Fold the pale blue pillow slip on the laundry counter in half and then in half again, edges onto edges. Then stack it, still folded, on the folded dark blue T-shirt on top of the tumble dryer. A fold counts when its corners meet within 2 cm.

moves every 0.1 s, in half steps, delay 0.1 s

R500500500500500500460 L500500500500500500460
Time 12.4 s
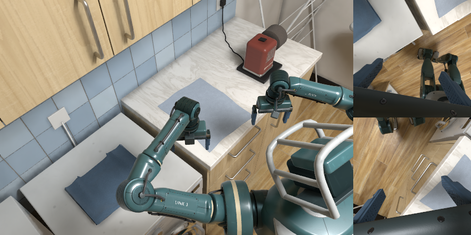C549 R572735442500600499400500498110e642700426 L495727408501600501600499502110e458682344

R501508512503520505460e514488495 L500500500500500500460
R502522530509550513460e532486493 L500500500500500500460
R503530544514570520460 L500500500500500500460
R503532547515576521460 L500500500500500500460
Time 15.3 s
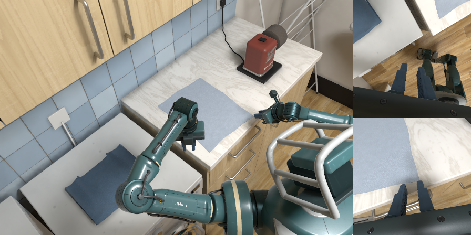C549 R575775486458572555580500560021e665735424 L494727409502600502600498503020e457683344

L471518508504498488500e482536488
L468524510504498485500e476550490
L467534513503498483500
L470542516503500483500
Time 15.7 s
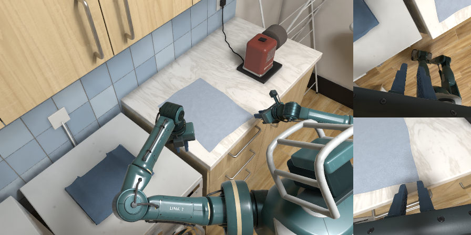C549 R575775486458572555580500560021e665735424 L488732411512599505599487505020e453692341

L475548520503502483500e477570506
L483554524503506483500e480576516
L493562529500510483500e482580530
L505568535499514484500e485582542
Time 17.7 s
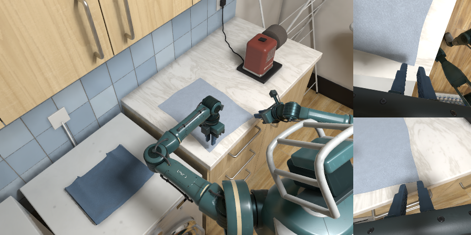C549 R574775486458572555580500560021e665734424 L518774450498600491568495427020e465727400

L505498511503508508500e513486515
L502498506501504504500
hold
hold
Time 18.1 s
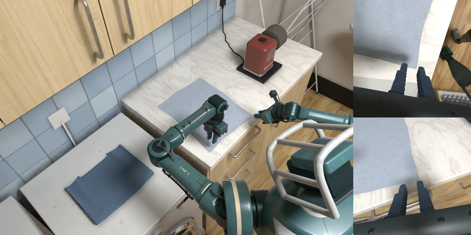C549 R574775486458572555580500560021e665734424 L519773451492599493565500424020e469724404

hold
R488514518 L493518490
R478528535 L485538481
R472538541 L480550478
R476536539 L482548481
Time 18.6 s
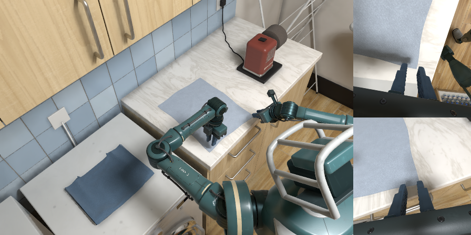C549 R571779490458572555580500560021e659737425 L517779449492599493565500424020e466727401

R485532525 L488540486
R494528509 L495532493
R498516501 L499518498
R500506500
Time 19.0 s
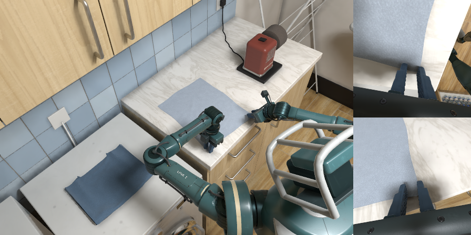C549 R569785494458572555580500560021e655739426 L515785447492599494565500424020e464729399

hold
hold
R499504503 L499508498
R499508503 L499506498
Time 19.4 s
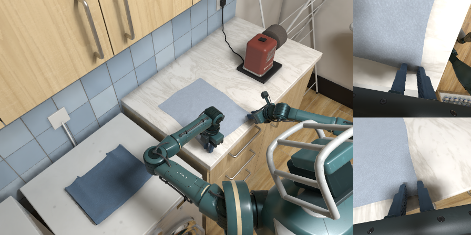C549 R569785494458572555580500560021e656740426 L515785447492599494565500424020e464729399

L500504500
hold
hold
R500504500500500500494 L499504498500500500494
hold
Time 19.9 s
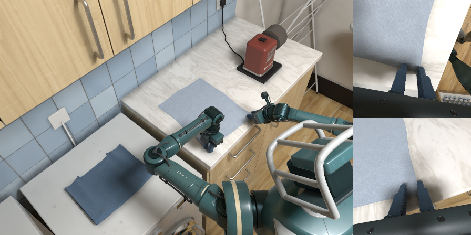C549 R569786495458572555580500560020e656740426 L515785447492599493565500424020e464729399

L500504500500500500496
R500504500500500500497
hold
hold
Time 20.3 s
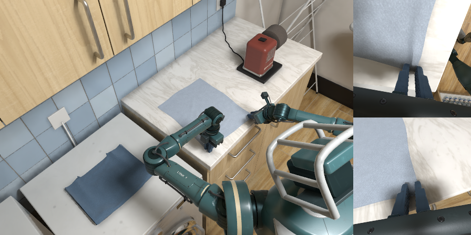C549 R569786495458572556580500560012e656740426 L515785447492600494565501424013e464729399

R500504500499500498496 L500504500497500499496
hold
L500504500498500501497
hold
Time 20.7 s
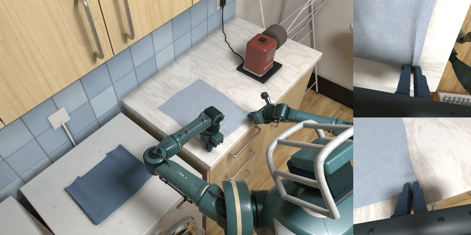C549 R569786494458572556580500561007e656740426 L515785447492599493565500424008e464729399

L502504499500500500506
R499504503498500501497 L502504499500500500497
L499504498500500500497
hold
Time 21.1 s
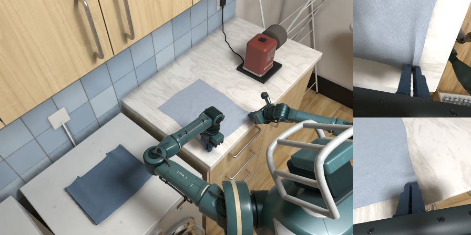C549 R569786495458572556580500561000e656740426 L516785447492599494565500424003e464729399

hold
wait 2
L500504500497500499504
hold
hold
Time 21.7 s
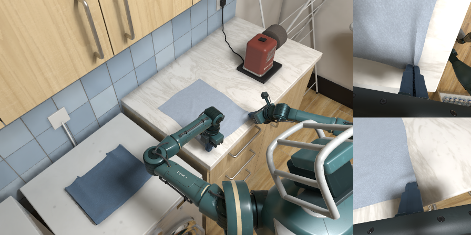C549 R569786495457572555580500561000e656740426 L515785447492600494565500424002e464729399

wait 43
R500494500499500498524
R498488501
R494486502497500499500
R491490501494500499500
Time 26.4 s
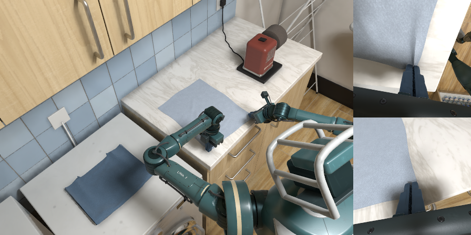C549 R569785495458572555580500561011e655739426 L515785447492599493565500424002e464729399

R492496498494500499500
R494502499496500501500
R498508501
R499510503
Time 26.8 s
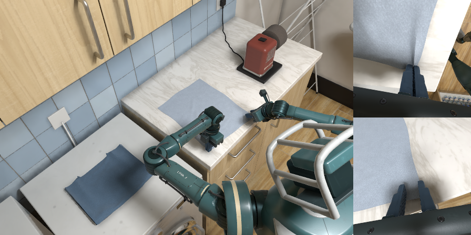C549 R567784494458574552580502561024e654738426 L515785447492599493565500424002e464729399

R500512500
R500512500
R500508500
hold
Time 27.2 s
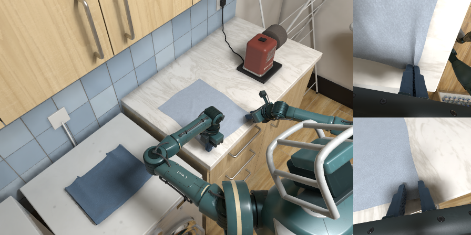C549 R567786494458574552580503561024e653739426 L515785447492599493565500424002e464729399

hold
R497504499500500500494
R496506498
R495506496
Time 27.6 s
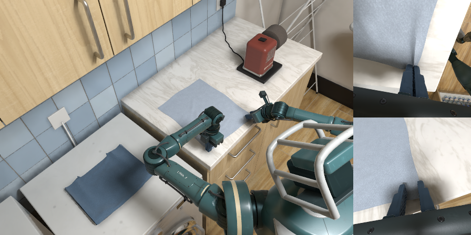C549 R567786494458574553580502560019e653740426 L515785447492599493565500424002e464729399

R494504495497500499494
R494504495
R493504497500498500496
R495504496500498500500
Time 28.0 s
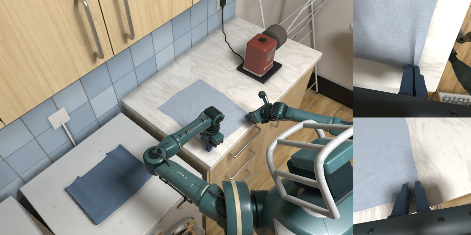C549 R566786494458574552580502560008e653740426 L515785447492599493565500424002e464729399

R496504498498500501497
hold
hold
R501490497495506496528
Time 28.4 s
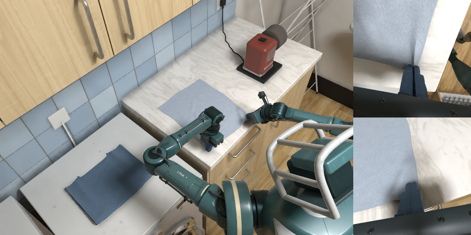C549 R566786493458574552580503561000e653740426 L515785447492599493565500424002e464729399

R504478495491512494500
R504474492484524491500
R509482492475534488500
R509486489471538486500
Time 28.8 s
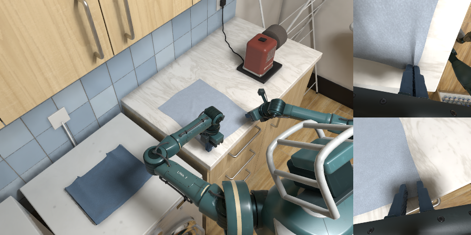C549 R567782492468580550587504550024e650737427 L515785447492599493565500424002e464729399

R511488488473538485500
R511488488473538485500
R509490489474536486500
R504492492484522491500
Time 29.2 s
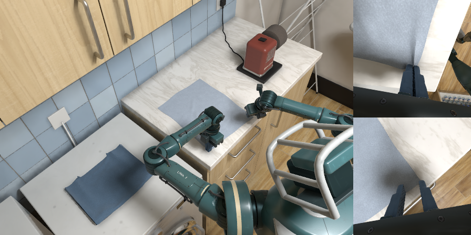C549 R569779489489592538597502523028e640731429 L515785447492599493565500424002e464729399

hold
R500500500499502498500
hold
hold
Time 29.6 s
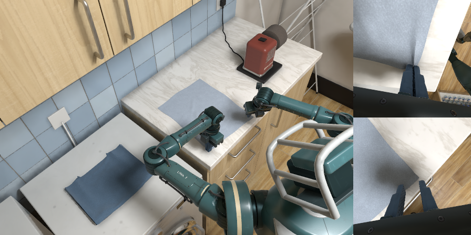C549 R569779488495594534599500516028e635729429 L515785447492599493565500424002e464729399

hold
hold
R499502503
R501502504
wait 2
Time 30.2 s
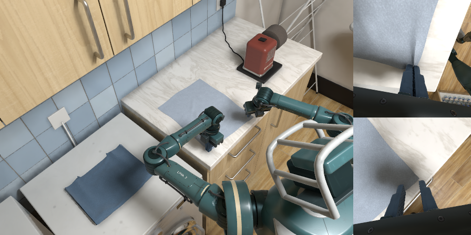C549 R569779489495594534599500516028e635729429 L515785447492599493565500424002e464729399

hold
R499514513
R497526524
R496530522
R494528516
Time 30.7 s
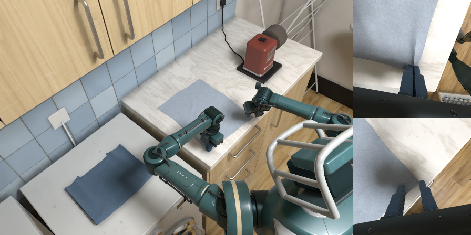C549 R569782491495594534599500516028e633730429 L515785447492599493565500424002e464729399

R498526508
R498520504
R500512500
hold
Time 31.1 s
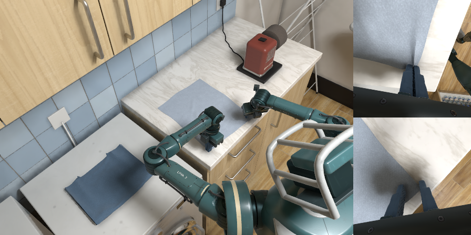C549 R568787494495594534599500516028e630733428 L515785447492599493565500424002e464729399

hold
R500506500498500501494
R497506499
hold
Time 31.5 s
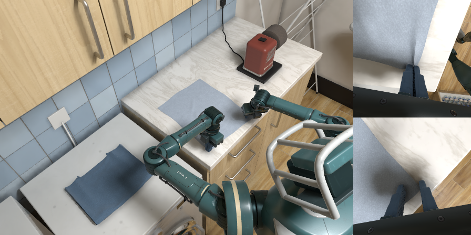C549 R568787494494594534599500516026e630733429 L515785447492599493565500424002e464729399

R497504499500498500494
R497504499
R497504499500500500494
hold
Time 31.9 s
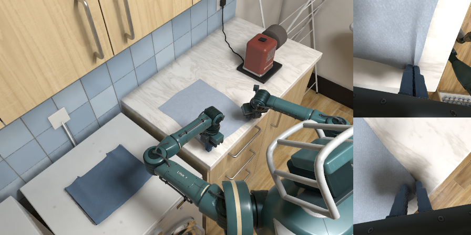C549 R568787493494594534599500517012e630733428 L515785447492599493565500424002e464729399

R497504499497500499497
hold
R500504500500500500497
hold
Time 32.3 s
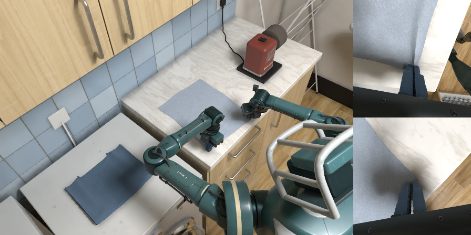C549 R567787493494594533599500517006e629733428 L515785447492599493565500424002e464729399

hold
R502486499503496501500 L502486499502500499500
R499466496506490501500 L503464498504498495500
R498440494511484502500 L505438497507496493500
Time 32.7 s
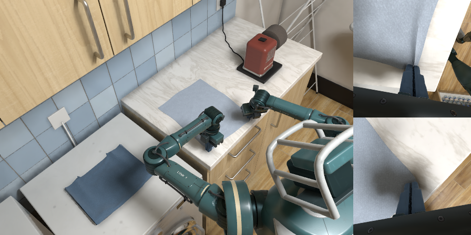C549 R567785493493593535598501519002e632732429 L516783447493600494565500424002e463728398

R499426491515480504500 L507422495509496489500e483468482
R498414489519476506500 L509412492511496488500
R498410489519474506500 L510408490513496487500
R498410489517472508500 L510408486513494487500
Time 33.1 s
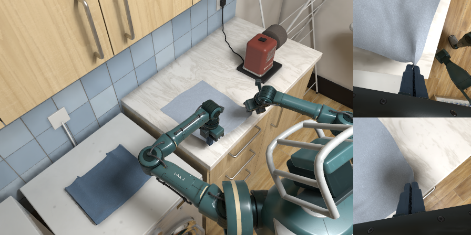C549 R567771492485589543595501531002e639727429 L517769445500600500567500426002e461723395

R498412489518470509500e544466497 L510410483513494487500
R498414489518470509500 L512412482513494487500
R499416488517472510500 L512414479511494485500
R503418486514476510500 L517416476513494484500e490472478
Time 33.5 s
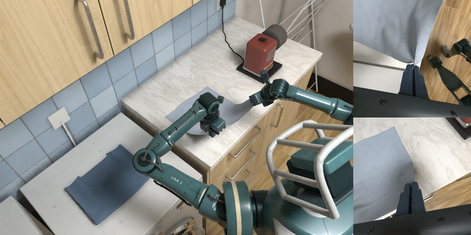C549 R567752489470581550586500551002e649720429 L519750442510599511570501429002e458718390

R510422483512480507500 L521422474514494485500
R515436480507486503500 L524436471511498488500
R518458480 L525458473508500490500
R512478489 L517478486
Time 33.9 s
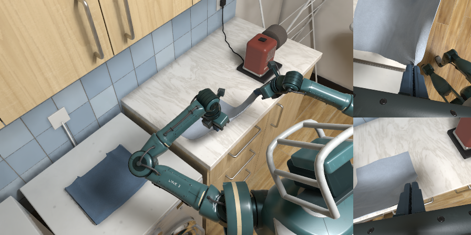C549 R568736486459575552578500563002e656715427 L523734436519596520572500431002e456713386

R505494497 L507494495502500499500
hold
L498500501
hold
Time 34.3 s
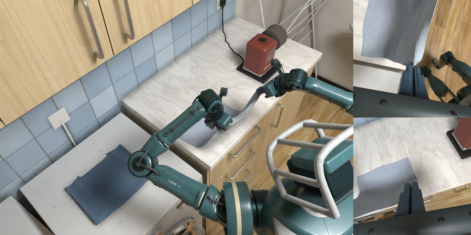C549 R570733484458575551577500563002e658714426 L525731434521595522572500431002e456712386

hold
hold
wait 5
R505498494 L502500499
R513498487 L503500498
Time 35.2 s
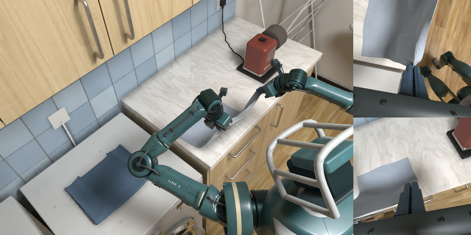C549 R570733484458575551577500563002e658714426 L525731434521595522572500431002e456712386

R519496485
R515500487 L503502498
R504522492 L499522496497500502500
R496548498501498502500 L497546495493498505500
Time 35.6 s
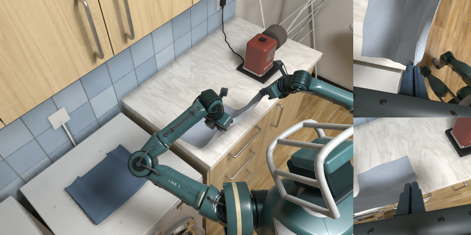C549 R573733481458575551577500563002e661714425 L526731434521595522572500431002e456712386

R488572503503496505500 L491570497491498508500
R481584508506496505500 L487582502490500510500
R468584520506498505500 L473582514486502507500
R454578532507498507500 L459578528482502505500
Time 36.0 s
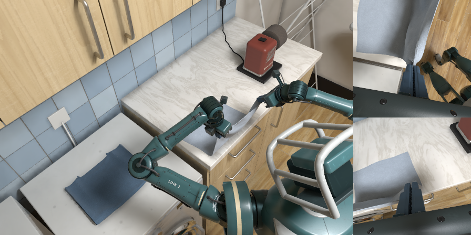C549 R571746482456573552576500565002e663722425 L524744433516597517573500431002e455717386

R447570543507498507500 L448572541481500501500
R446564549506500505500 L445566547481500501500e502518506
R446558552506500505500 L445562550483502500500e509510513
R444558553509500506500 L443560551483502500500
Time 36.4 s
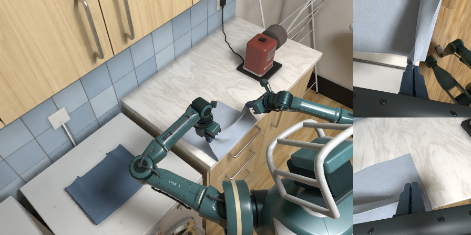C549 R559763492452568555576500565002e650733428 L513761443515599501572490431001e456722387

R444558553509500506500 L443558551484500501500
R444552553506500505500 L445554547486500500500
R453542544506500505500 L453546542488500501500
R465532534 L464534532491500501500
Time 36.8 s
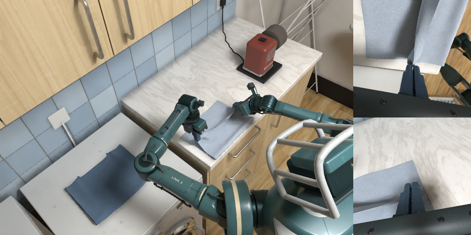C549 R547775503449564558575500566002e635739428 L501773453516598489571481433001e459726393

R482518520504502502500 L481520518
hold
L500498500500500500500
R500498500 L500498500
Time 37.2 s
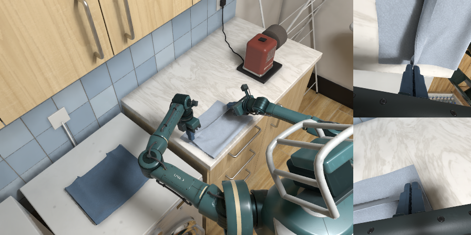C549 R544779506449561560576500565002e631741427 L498776457515598486571479433001e461727395

hold
hold
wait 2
R498498501
hold
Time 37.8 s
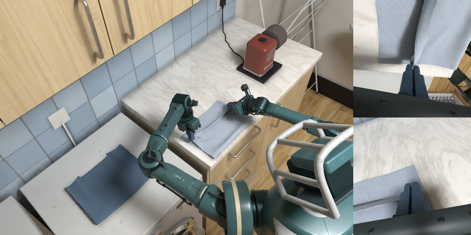C549 R544779506449561560576500565002e631740427 L498776457515598486571479433001e461727395

hold
hold
hold
R490504510502502503500 L493506507
R480510521506504505500 L485512513500498500500
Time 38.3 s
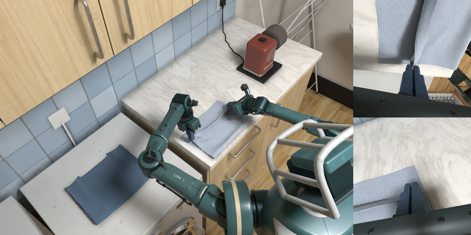C549 R543778506449561560576500565002e631740427 L498776457515598486571479433001e461727395

R474514530509508506500 L482516517500496500500
R473512531509508506500 L481516518500496500500
R473512531510508508500 L481516518501496502500
R473512531510508508500 L480516516501496502500
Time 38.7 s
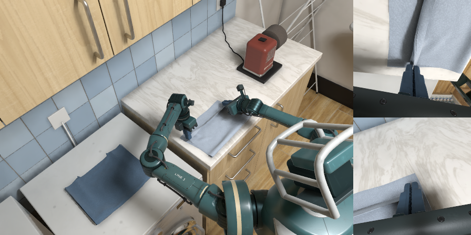C549 R537781513449554567580500561002e619742425 L493780461516598486573479435001e462728397

R474512530509508506500 L481514515500496500500
R478510527506508505500 L483512514
R487508516505506504500 L490508510500498500500
R497504507503502501528 L497504502500498500529
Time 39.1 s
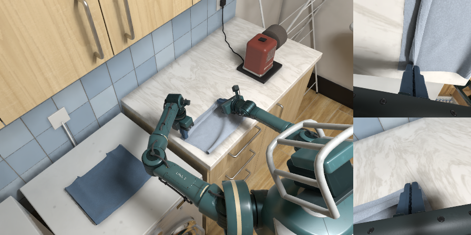C549 R533783518450549571582501557002e605742420 L490782464516598486574479437001e463729398

hold
hold
R499500498
hold
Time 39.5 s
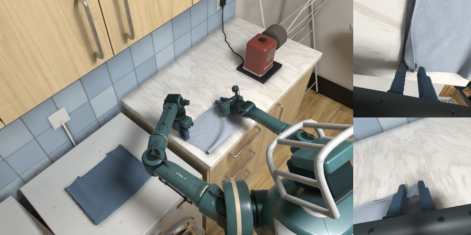C549 R533784518450549572582500557028e601741418 L490783464516598487575479437027e463729398

hold
R500498500 L498498501
R500480500 L495480506500502500500
R502460499 L490460510501504502500
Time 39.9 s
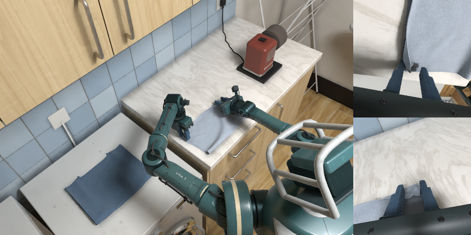C549 R533783518451549572582500557030e602742418 L490782464516598486575479437030e463729398

R505450494496502498500 L494448509506512505500
R507450485491502494500 L499450503511524509500
R509456482487500492500 L502458499515530511500
R511464480487500492500 L504464495513530513500
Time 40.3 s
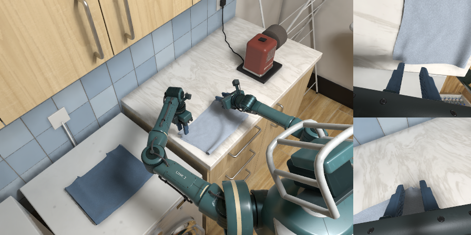C549 R534773516453553571583500556030e610738423 L489772465510599491567486427030e464725398

R511468480490502492500 L507468495512530511500
R509470482490502492500 L507470495512530511500e492482488
R507482488 L505480497509520506500e493484490
R502494496496500498500
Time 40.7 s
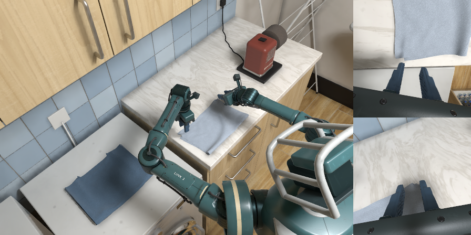C549 R536766512456561566583500555030e615732426 L490765464500600500550500413030e461721395

R500502500
L498500501500500500500
R501502497 L502502499500502500510
R505510487494496495500 L515510494500522500500
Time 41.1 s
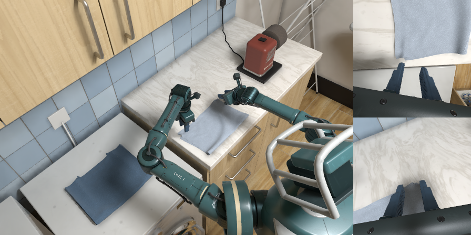C549 R536766512457562566583500555030e615732426 L490765464500600500549500413030e461721395

R512522475484492487500 L530520491501546502500
R516524467481490484500 L541524489501558502500
R515526465480490485500 L543526488498560501500
R514526464479488483500 L541526486498562501500
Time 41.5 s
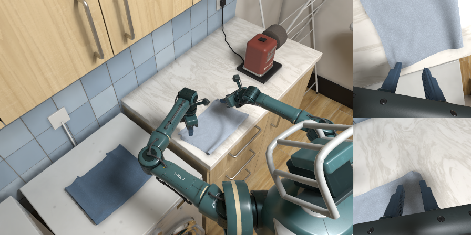C549 R539771506460573555580499560030e617732426 L498770462499600500513500401040e462723396

R514528464479488483500 L541526486500562500500
R516526463480490482500 L541526486501562502500
R517528464480490482500 L541526486501560502500e505500507
R516528463479490483500 L541528486500562500500e505500507
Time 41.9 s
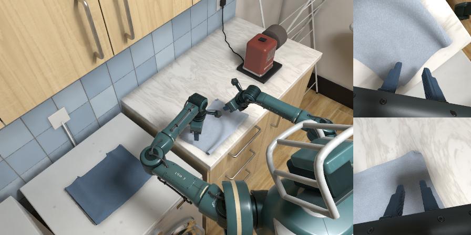C549 R542777498466585540574499567030e616732426 L506776459497600501468500405040e463725397

R514528464479490483500 L540526487500560500500e510510510
R511528473484492487500 L532528490500546500500e510516510
R508528483489494491500 L522528493500530500500e507512507
R506530491 L511530495500516500500e501506502
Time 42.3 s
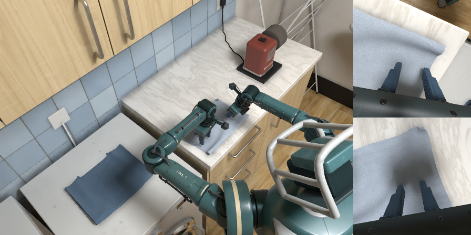C549 R544782492472592528570500571030e614731425 L513781457497600502439500421040e464727399

R502526496 L503526498e500504500
R503516498 L504514495e499506498
R504504495 L507502493
R506502491 L511500488
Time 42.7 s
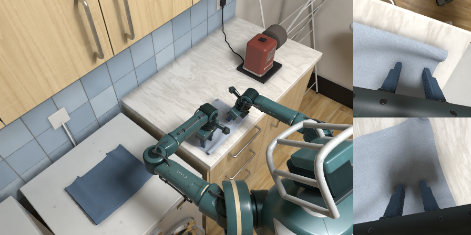C549 R545786491473592526570500572030e615734425 L514785455497600502435500424040e464728399

R506500491 L511500488
R506500491499500498500 L510500486
R506500491 L508500487
L506500491
